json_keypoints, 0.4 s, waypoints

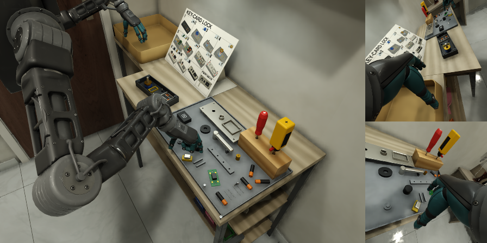R 341 -393 75, -1 0 -100, 76 -66 0, 67, tips 15 -10 124, 15 101 125, 6 44 74, -10 40 66. L 474 335 153, 0 -1 -100, -42 91 -1, 96, tips 15 12 123, 21 -106 124, 4 -106 125, -13 -107 122. Base. Camera 33 -870 783, 37 60 -71, 85 -53 -1
{"right": {"points": [341.4, -392.9, 194.6, 307.7, -364.5, 74.8, 373.7, -421.7, 74.5], "thumb": [15.4, -9.9, 123.7], "index": [15.5, 101.4, 124.6], "middle": [6.2, 43.6, 73.8], "ring": [-9.9, 40.2, 65.9]}, "left": {"points": [473.2, 336.4, 273.0, 449.1, 388.0, 152.5, 498.0, 282.8, 153.5], "thumb": [15.1, 12.0, 123.1], "index": [21.1, -105.7, 124.2], "middle": [4.0, -106.2, 125.3], "ring": [-12.5, -106.9, 121.5]}, "base": [0.0, 0.0, 0.000]}

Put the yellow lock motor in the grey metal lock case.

{"right": {"points": [343.0, -395.0, 179.4, 321.5, -376.0, 59.5, 364.3, -412.6, 59.3], "thumb": [14.5, 11.4, 124.5], "index": [14.5, 77.3, 125.7], "middle": [6.2, 43.2, 73.4], "ring": [-9.9, 40.2, 66.0]}, "left": {"points": [473.1, 336.4, 272.9, 449.0, 387.9, 152.4, 498.0, 282.8, 153.5]}, "base": [-0.1, 0.0, 0.000]}
